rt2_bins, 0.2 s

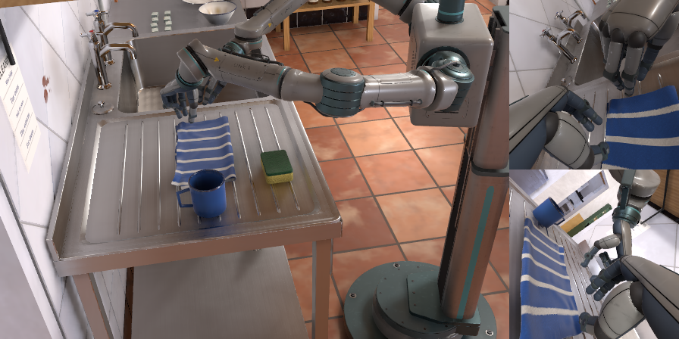R 673 102 976, 42 33 -85, 28 84 46, 26, tips 15 27 122, 24 68 123, 6 68 123, -8 31 78, -18 32 71. L 706 199 981, 0 2 -100, -75 66 2, 25, tips 15 -28 122, 24 -68 123, 6 -68 123, -9 -31 78, -18 -32 69. Camera 295 1423 1720, 16 -79 -59, -99 -15 -5

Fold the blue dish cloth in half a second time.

0 126 127 129 113 131 148 183 128 128 128 128 128 128 128 128 128 128 128 128 128 128 128 132 118 129 132 122 109 185 128 128 128 128 128 128 128 128 128 128 128 128 128 128 128
